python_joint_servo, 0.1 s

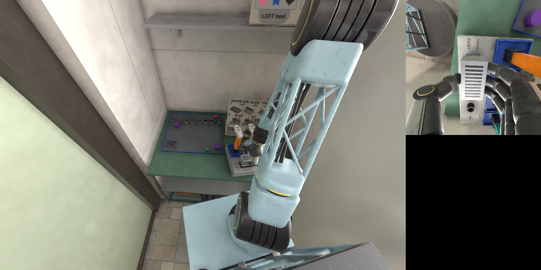R joints 29 26 -2 142 11 10 -36, 410 -201 156, 4 0 -100, 99 -10 4, 45, tips 0 -35 175, 30 33 178, 0 33 178, -30 33 178. Torso joints 605. Base. Camera 15 186 952, 62 -14 -77, -22 -98 0
arm.servo_j([0.499, 0.454, -0.037, 2.482, 0.198, 0.176, -0.623])
arm.gripper.move(0.045)
arm.move_thumb(0.000, -0.035, 0.175)
arm.move_index(0.030, 0.033, 0.178)
arm.move_middle(0.000, 0.033, 0.178)
arm.move_ring(-0.030, 0.033, 0.178)
torso.move(0.605)
base.move(0.000, 0.000, 0.000)

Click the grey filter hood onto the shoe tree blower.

arm.servo_j([0.505, 0.471, -0.030, 2.480, 0.200, 0.162, -0.626])
arm.gripper.move(0.030)
arm.move_thumb(0.000, -0.020, 0.171)
arm.move_index(0.030, 0.025, 0.176)
arm.move_middle(0.000, 0.025, 0.176)
arm.move_ring(-0.030, 0.025, 0.176)
